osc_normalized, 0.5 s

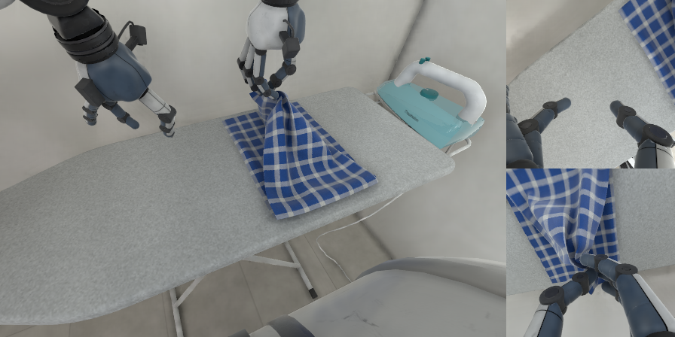R 599 -224 1024, 10 0 -100, 14 99 2, 0, tips 0 0 143, 23 -4 143, 0 16 147, -23 22 145. L 599 13 999, 17 -14 -98, -64 -77 0, 54, tips 0 36 145, 23 -102 129, 0 -35 146, -23 -102 129. Camera 216 -30 1262, 61 -26 -75, -38 -92 0

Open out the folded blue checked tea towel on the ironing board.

[-0.313, -0.174, 0.302, 0.036, -0.158, -0.252, 1.00, 0.000, 0.000, 0.000, 0.000, 0.000, 0.000, 0.000, 0.000, 0.000, 0.000, 0.000, 0.000, 0.082, -0.296, -0.048, -0.047, -0.052, 0.000, 0.15, 0.000, 0.000, 0.000, 0.000, 0.000, 0.000, 0.000, 0.000, 0.000, 0.000, 0.000, 0.000]
